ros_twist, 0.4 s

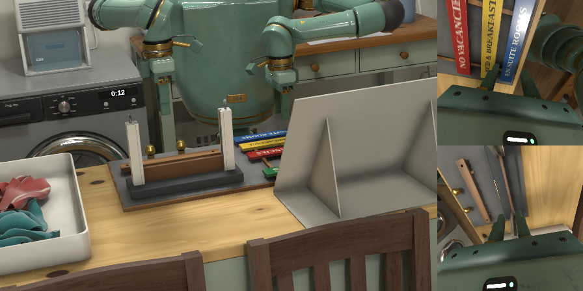R 626 -211 1067, 0 0 -100, 99 17 0, 24. L 368 95 944, 0 0 -100, -99 -17 0, 47. Camera 2184 -195 1550, -93 6 -35, 9 99 -7

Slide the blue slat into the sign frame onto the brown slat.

right_twist: {linear: {x: -0.024, y: 0.050, z: 0.113}, angular: {x: 0.00, y: 0.00, z: 0.00}}
right_gripper: {position: 0.024}
left_twist: {linear: {x: 0.001, y: -0.001, z: -0.040}, angular: {x: 0.00, y: 0.00, z: 0.00}}
left_gripper: {position: 0.047}
